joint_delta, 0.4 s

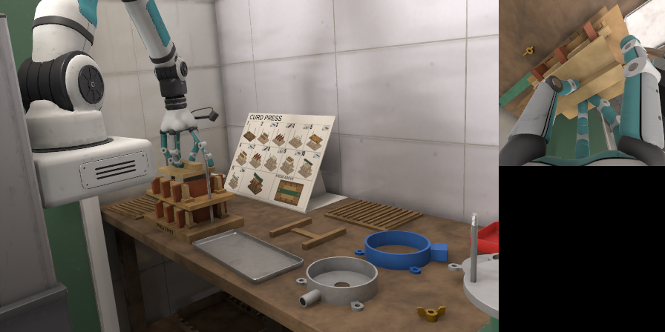R joints -31 20 123 -2 36 -143, 441 222 187, 3 -1 -100, -100 8 -3, 24, tips 0 -20 148, 89 -29 145, 10 17 146, -10 17 146, -89 -29 145. Torso joints 754. Base. Camera -241 -822 423, 65 73 -21, 73 -67 -9

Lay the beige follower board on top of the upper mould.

R499482498501521500508t500495499i502499499m505504499r495504499l498499499
